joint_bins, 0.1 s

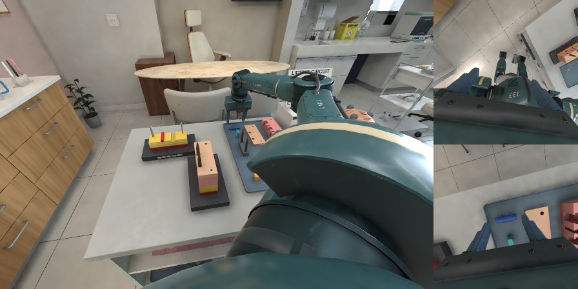R joints 82 75 -93 55 -90 69 23, 446 -678 945, 15 -14 -98, -68 -74 0, 66. L joints 152 33 -90 94 -32 115 -105, 257 131 1387, 0 0 -100, 0 -100 0, 110. Torso joints 439. Base. Head -52 40. Camera 82 -67 1377, 47 -60 -64, -79 -62 0

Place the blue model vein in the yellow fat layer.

127 127 128 127 128 127 128 153 128 128 128 128 128 128 128 255 128 128 128 128 128 128
